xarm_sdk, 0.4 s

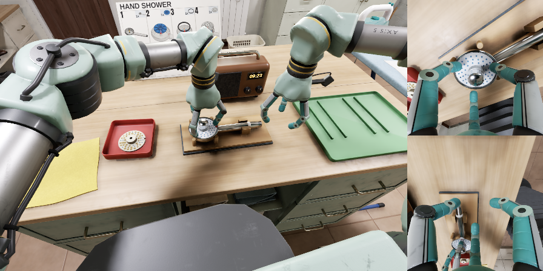R 442 -346 119, 0 0 -100, -81 59 0, 63, tips 0 -39 146, 34 20 146, -34 20 147. L 520 -132 74, 0 1 -100, -14 -99 -1, 68, tips 0 39 147, 34 -17 147, -41 -28 146. Base. Head -15 50. Camera 101 -22 530, 62 -17 -77, -26 -97 0
right.set_servo_cartesian([442.3, -346.1, 119.2, 179.9, 0.0, -125.8])
right.set_gripper_position(374)
right.move_thumb(0.0, -39.4, 146.4)
right.move_index(33.9, 19.5, 146.5)
right.move_middle(-33.8, 19.8, 146.8)
left.set_servo_cartesian([519.6, -132.2, 74.0, -179.7, 0.1, -8.0])
left.set_gripper_position(407)
left.move_thumb(0.0, 38.6, 146.9)
left.move_index(33.9, -16.7, 146.8)
left.move_middle(-41.1, -27.5, 146.5)
base.move(0.0, 0.0, 0.0)
head.move(-15.0, 49.9)

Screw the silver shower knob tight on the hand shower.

right.set_servo_cartesian([442.9, -347.3, 118.7, 179.9, 0.1, -125.8])
right.set_gripper_position(376)
right.move_thumb(0.0, -40.1, 146.9)
right.move_index(33.8, 19.4, 146.5)
right.move_middle(-34.2, 20.2, 146.2)
left.set_servo_cartesian([520.7, -134.0, 79.2, -179.7, 0.1, -7.8])
left.set_gripper_position(373)
left.move_thumb(0.0, 38.9, 147.0)
left.move_index(33.5, -19.6, 146.8)
left.move_middle(-34.4, -19.8, 146.6)
base.move(-0.1, 0.0, 0.0)
head.move(-14.9, 49.9)
